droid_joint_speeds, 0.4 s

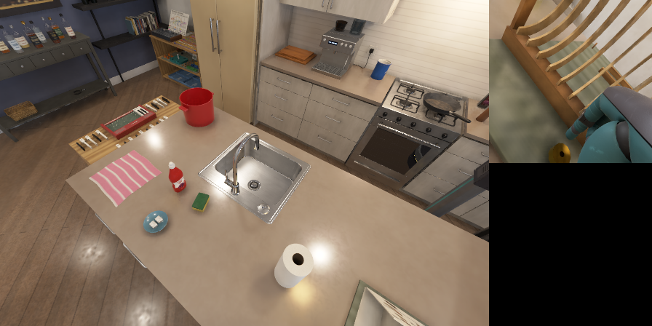R joints 4 88 331 19 -52 -31, 968 5 958, 5 2 -100, 94 34 6, 15, tips 15 24 122, 15 71 123, 6 36 87, -9 31 78, -18 32 70. Torso joints 680. Base. Camera 1402 -955 1932, -52 -38 -76, -61 79 2

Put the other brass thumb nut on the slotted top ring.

[0.00, -0.03, 0.002, 0.01, 0.02, -0.01, 0.84, 0.000, 0.000, 0.000, 0.000, 0.000, 0.000, 0.000, 0.000, 0.000, 0.000, 0.000, 0.000, 0.000, 0.000, 0.000, 0.000, 0.000, 0.000, 0.000]
